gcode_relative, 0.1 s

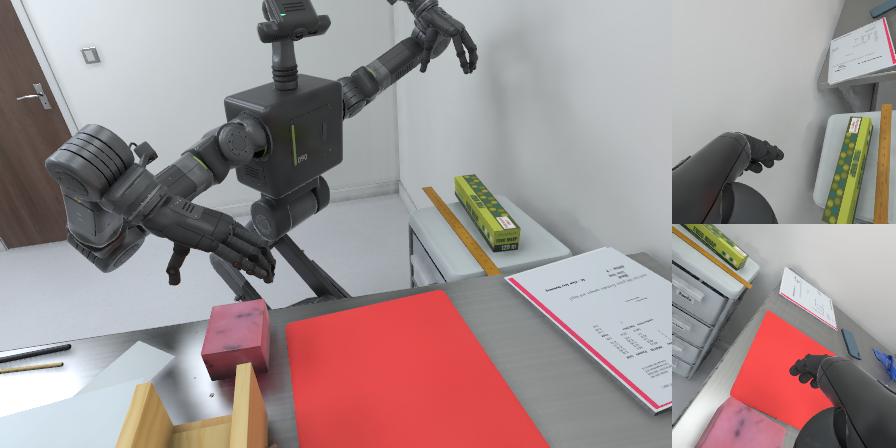R 379 -502 219, 0 0 -100, 75 67 0, 96, tips 15 -23 117, 21 117 118, 4 117 119, -13 118 115, -28 114 95. L 359 233 361, 0 0 -100, -100 0 0, 96, tips 15 12 123, 21 -106 124, 4 -106 125, -13 -107 122, -28 -104 102. Camera 841 -740 560, -59 63 -50, 77 63 -11

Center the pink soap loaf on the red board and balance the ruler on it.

T1 G91 G1 X0.2 Y-0.8 Z-8.8 A0.1 B0.0 C0.8 S96.0
T2 G91 G1 X-3.1 Y11.9 Z-0.1
